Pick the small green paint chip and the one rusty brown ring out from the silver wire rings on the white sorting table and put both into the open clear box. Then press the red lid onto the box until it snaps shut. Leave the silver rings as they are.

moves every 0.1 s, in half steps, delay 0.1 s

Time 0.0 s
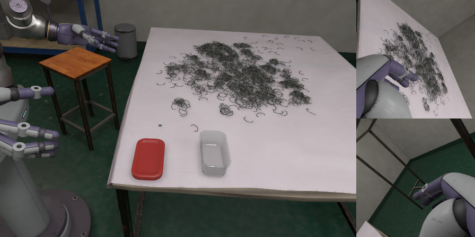C538 R443570345588526539536516408106t516488636i528615637m505616638r482616634 L443583458592517465472467410106t517512636i528385637m506384638r482384634

hold
Rm500498500
Rm500480500r501490502
Rm500458495r504459498
Rm500435476r506431479
Rm500440461r505430459
Rr503457464
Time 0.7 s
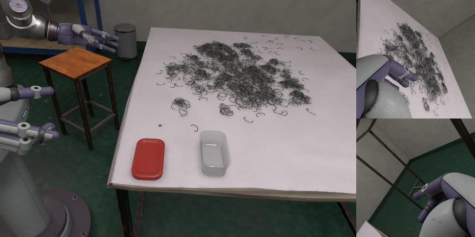C538 R443570345588526539536516408079t516488636i528615637m506551618r488550618 L443583457592517465472467410106t517512636i528385637m505384638r482384634

Rr501482473
Rr500495488
Ri500499500r500497492
R505506509499500502500t500506501i499494501m500500499 L501500510500498500500
R510518522497500505500t500511501i499488501 L501500525500494500500
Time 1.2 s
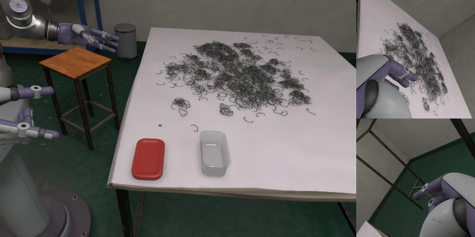C538 R443570345588527539536516408069t517489636i528613638m505536599r489531589 L444582458592517466473467410106t517512636i528385637m506384638r482384634

R517532539495498510500t500512501i499486501 L501500546500488500500
R524544555492498515500t500512500i499488500 L500500565500482500500
R530552568489498518500t500510499i499490497 L499500582500480500500
R534558574489496520500t500510493i499490490 L498502588500478500500
R535562577490496522500t500511485i499488481 L496500595500476500500
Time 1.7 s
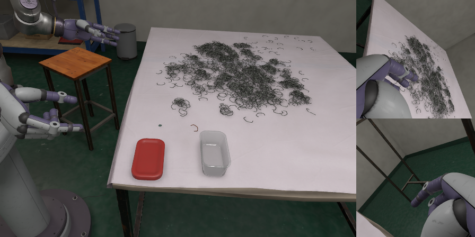C538 R450583361582542538536514408041t517508636i526593635m505537598r489531589 L443583477597517481487467407106t517512636i528385637m505384638r482384634

R535564577488496522500t500513481i499488479 L492500596500474500500
R535562579488496522500t500511485i499489485 L488500597500474500500
R537562579489496520500t500511490i499490493 L485500592500474500500
R536564581489496520500t500509494i499491498 L484500588500476500500
R535562577490498522500t500510496 L485500577500478500500
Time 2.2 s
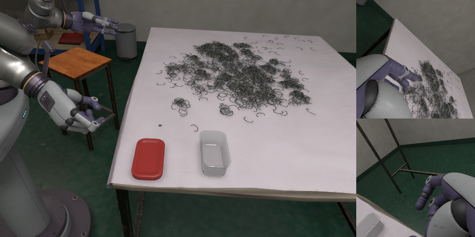C538 R459601382571562534536510407014t517526615i525576615m505537598r489531589 L440583503598517503509467406106t517512636i528385637m506384638r482384634

R537562579488498522500t500504498i500495499 L487500562500482500500
R537564579488496522500t500504500i500495500 L489500543500488500500
R535564579490496522500t500502500 L495500524500494500500
R535562577489496520500t500502500i500498500
R537562579489496520500t500500499i500498499r500500499 L501500502500498500500
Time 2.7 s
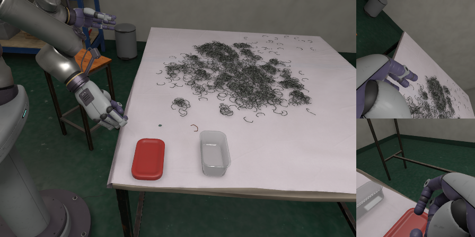C538 R468619404556579527536507407004t517532613i525569614m505537598r489531589 L437583514598517512517467407106t517512636i528385637m506384638r482384634

R537562579489496520500t500502499i500496498m500498496r500499495
R537562579490496522500t500499500i500499500m500499500r500500499
R537564579490496522500t500501501i500502501m500500501r500500501
R534560574491496519500i500503501
R530554568492496517500
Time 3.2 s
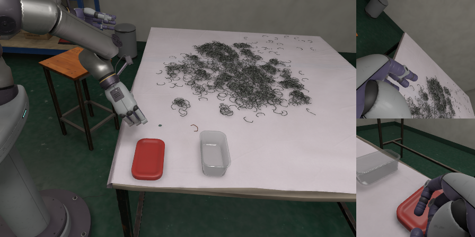C538 R477637425538591519538504407002t517533613i525569614m506536598r489531588 L438583514598517513518467407106t517512636i528385637m505384638r482384634

R526544555493496512500
R519530538494498508500
R510518522497498505500
hold
hold
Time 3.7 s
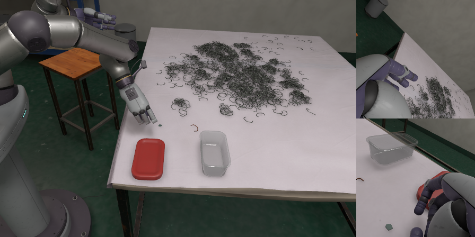C538 R481644434530594516539503408002t517534613i525569614m505536599r489531588 L438583514598517513518467407106t517512636i528385637m506384638r482384634

R502500499500502500500
R507504502499504502500
R512510505499508504500
R519514509498514509500
R524518512498518513500
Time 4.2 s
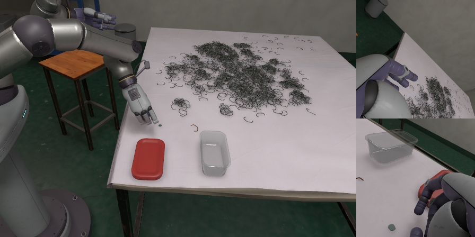C538 R483646435527595513533503406002t517534613i525569614m505536599r489531588 L438583514598517513518467407106t517512636i528385637m506384638r482384634

R526522511498520513500
R526524511498520513500
R524528512497518511500
R522530510498514509500
R512528505499508504500
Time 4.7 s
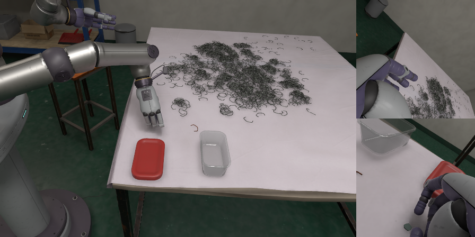C538 R489653438517598506516504401002t517534613i525569614m506536599r489531588 L438583514598517513518467407106t517512636i528385637m505384638r482384634

R504528501501504502500
R502516501
R502506501
hold
hold
R500506500i500500501
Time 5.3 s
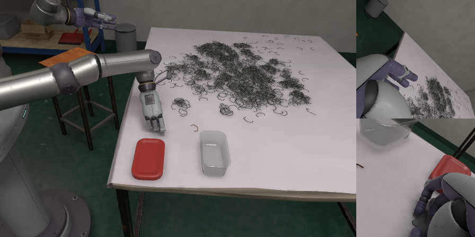C538 R490657438516599506514504401002t517534613i525569614m505536599r489531588 L438583514598517513518467407106t517512636i528385637m505384638r482384634

R500508500
R500508500t500499500
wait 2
R500506500t500505500i499496501
R499502498
hold
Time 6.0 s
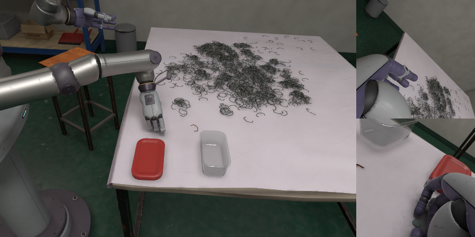C538 R490657438516598506514504401000t517535613i524566613m505536599r489531588 L438583514598517513518467407106t517512636i528385637m506384638r482384634

Ri499496501
Rt500502500i500496500
Ri500496500
Rt500503500i500496500
Rt500503501i500496501
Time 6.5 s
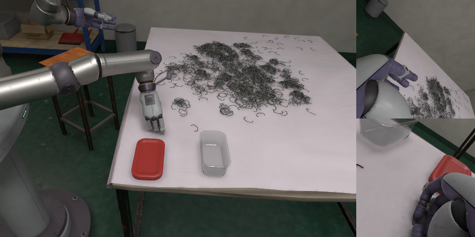C538 R490657438516598506514504401000t517539612i524560613m506536599r489531588 L438583514598517513518467407106t517512636i528385637m505384638r482384634

Rt500499500i500500501
Rt501501498i500498498m500499498r500500498
R502500499t501504497i500497496m500498495r500498495
R500492500i500496497
R500486500t500505498m500498495r500499495
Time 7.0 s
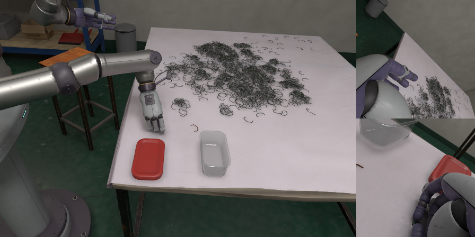C538 R490657438516598506514504401000t518540612i524560614m506535596r489530585 L438583514598517513518467407106t517512636i528385637m505384638r482384634

R500482500i499494496m500498495r500499495
R500478500t500503499i499495497m500498495r500499495
R498476499t501503499i500497499m500498495r500499495
R498478499i500498500m500499495r500499495
R498480499t500502501i500499502m500504510r500503510
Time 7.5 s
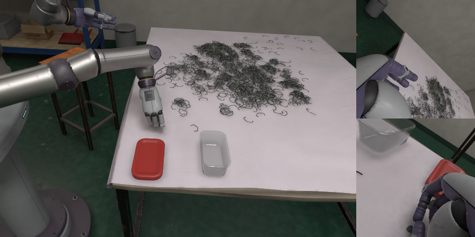C538 R489651437516598506514504401000t518544611i524556612m505532588r489528578 L438583514598517513518467407106t517512636i528385637m506384638r482384634

R498488499t499503502
hold
Rt500500499m500502503r500501503
Rt501500498i500498498m500499497r500499497
R500502500500498500500i500499498
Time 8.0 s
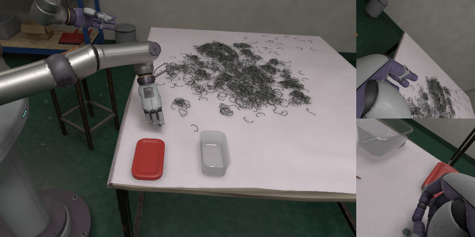C538 R489649437516598506514504401000t517544613i523556614m505536597r489531587 L438583514598517513518467407106t517512636i528385637m506384638r482384634

R501504502499496502500t500497500i500504499m500499499r500499498
R501506502499492502500t500494499i501510501m500501502r500500502
R501508502499490502500t500491502i501512501m500501503r500501503
R502506501499492502500t500492501
R501508504497492505500
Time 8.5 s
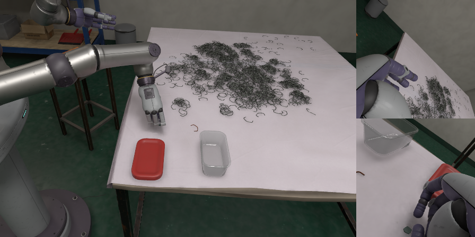C538 R489651438514599506520503402000t517536613i525567614m506536598r489530588 L438583514598517513518467407106t517512636i528385637m506384638r482384634

R501508502497490505500
R501508502499490502500
R501510502499492502500
R501516502499494502500
R501520502499496502500
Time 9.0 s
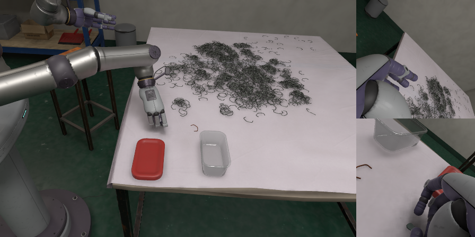C538 R489654438510599505528502404002t517534613i525569614m505536598r489531588 L438583514598517513518467407106t517512636i528385637m505384638r482384634

R501524502
R500520500500498500500
hold
R500504500
Ri500501501
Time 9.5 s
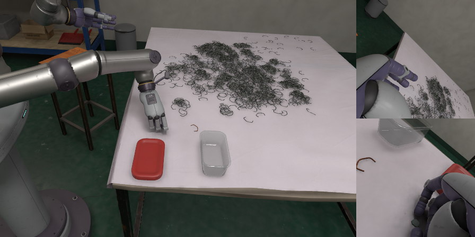C538 R489657438509599505529502404002t517533613i525568614m505536598r489531588 L438583514598517513518467407106t517512636i528385637m506384638r482384634

hold
Rt500505500i500496501
hold
R502502499i500496501
Ri500495500
Rt500502500i500495500
Ri500495500
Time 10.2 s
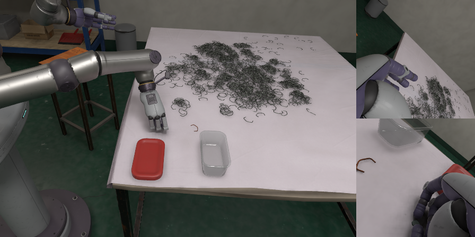C538 R490657438509599505529502404000t517538613i524562614m506536598r489531588 L438583514598517513518467407106t517512636i528385637m506384638r482384634

Rt500503500i500495500
Rt500499500i500499500
Rt501502498i500498498m500500498r500499498
R498504501t501504497i500497497m500498495r500498495
R498502501i500496497m500498495
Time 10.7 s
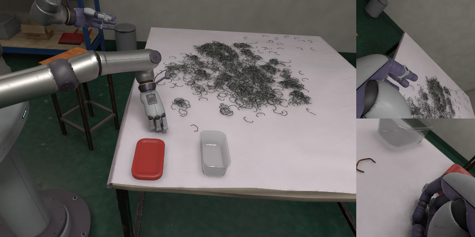C538 R490657438509599505529502404000t517539613i524559614m505536597r489530587 L438583514598517513518467407106t517512636i528385637m505384638r482384634

R500496500m500498495r500499495
R500490500m500498495r500499495
R500484500m500498495r500499495
R500480500m500498495r500499495
R500480500m500499495r500499495
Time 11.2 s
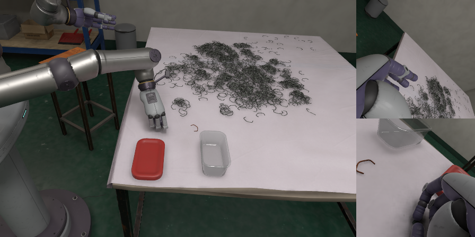C538 R489654438509599505530502404000t517540612i524560615m506532589r489528579 L438583514598517513518467407106t517512636i528385637m505384638r482384634

R498478499t500504499i500493496m500499495r500499495
R495476497t500503499m500499495r500500495
R498480499t500501500i500495497m500500496
Rm500501498r500501498
R500498500m500501501r500501501
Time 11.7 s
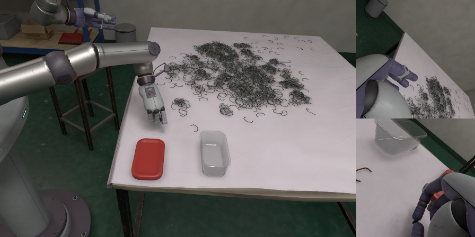C538 R489649438509599505530502405000t518540613i524560615m506531582r489528572 L438583514598517513518467407106t517512636i528385637m506384638r482384634

Rm500501503r500501503
Rm500501503
R501494498499500498500
R505486494498496494500
R512474490497490490500m500500502r500500502
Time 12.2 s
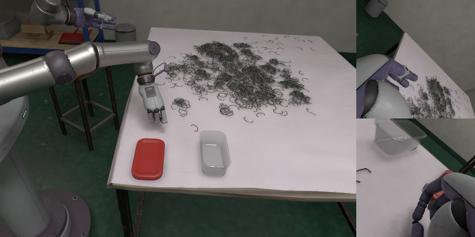C538 R489648438510599505530501405000t518540613i524560615m505533585r489529575 L438583514598517513518467407106t517512636i528385637m506384638r482384634

R518460484496484485500
R527450478496482480500
R540450466495480476500i500495496
R555458453493480477500m500500499r500500499
R566470441494480479500
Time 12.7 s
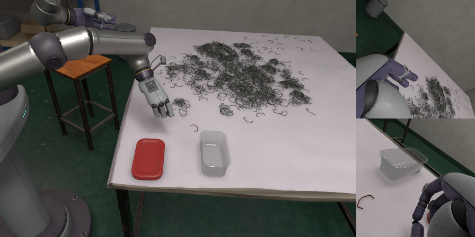C538 R498637431527596504544491411000t518540613i524560615m506533586r489529576 L438583514598517513518467407106t517512636i528385637m505384638r482384634

R575484435495482483500
R577492434497486484500t500503498m500500498r500500498
R579494434497488484500i500494496m500499496r500500496
R579496434496488485500t500504497m500499495
R579500434496488485500i500493495m500499496r500499497
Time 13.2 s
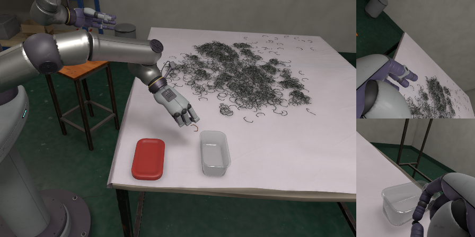C538 R519633414540591505555480419000t518540614i524560615m506532583r489529573 L438583514598517513518467407106t517512636i528385637m505384638r482384634

R577504434497488484500m500500497
R570512440498490486500
R560526449497492490500r500500499
R549534459
R533532472
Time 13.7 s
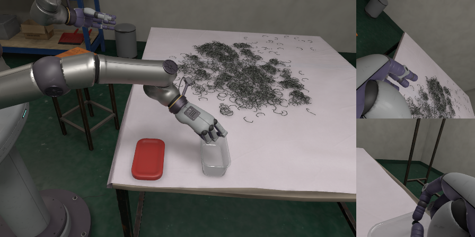C538 R538636398549587506560472425000t518540613i524560615m506532579r489528571 L438583514598517513518467407106t517512636i528385637m505384638r482384634

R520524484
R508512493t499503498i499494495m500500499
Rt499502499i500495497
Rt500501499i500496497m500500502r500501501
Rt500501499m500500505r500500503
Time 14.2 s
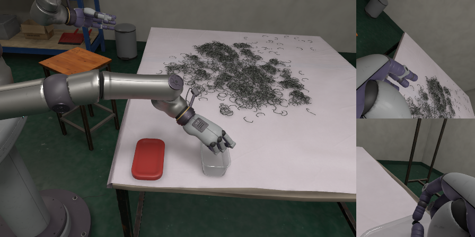C538 R542640395549587506559472425000t517540614i524560615m506532579r489528570 L438583514598517513518467407106t517512636i528385637m505384638r482384634

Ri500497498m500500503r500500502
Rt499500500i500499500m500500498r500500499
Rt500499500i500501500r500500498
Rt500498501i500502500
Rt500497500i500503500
